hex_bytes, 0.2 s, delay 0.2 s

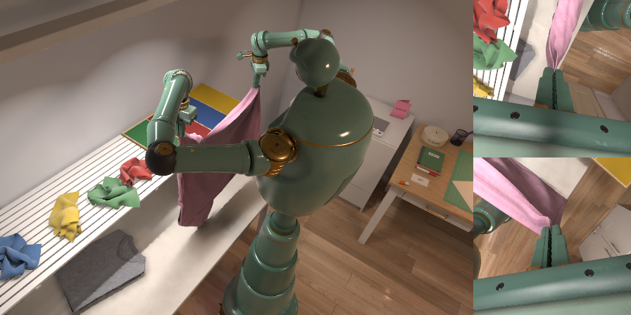R 152 831 1315, 0 100 1, -16 -1 99, 2. L -139 791 905, 0 100 0, 90 0 -43, 2. Base. Camera 2302, 5 70 71, 100 -8 0

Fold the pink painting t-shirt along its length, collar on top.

804803801800800800FBF8007FA802800800800FBC6E27F3800
